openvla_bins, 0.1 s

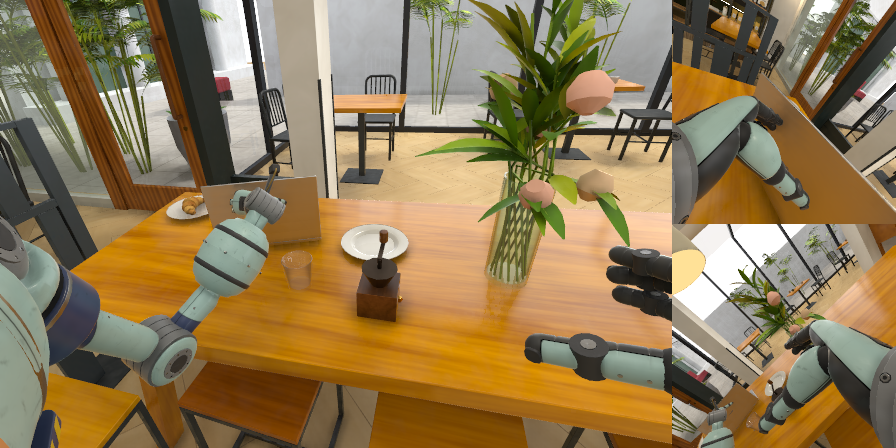R 166 50 212, -55 -15 82, 81 -35 48, 96, tips 15 -12 123, 21 106 124, 4 106 125, -13 107 122. L -199 -63 890, 24 -1 97, 97 9 -23, 96, tips 15 12 123, 20 -106 124, 4 -106 125, -13 -107 122. Camera 561, -5 -87 -50

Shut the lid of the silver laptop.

128 128 128 128 128 128 255 128 128 128 128 128 128 128 128 128 128 128 128 127 124 142 127 128 128 255 128 128 128 128 128 128 128 128 128 128 128 128
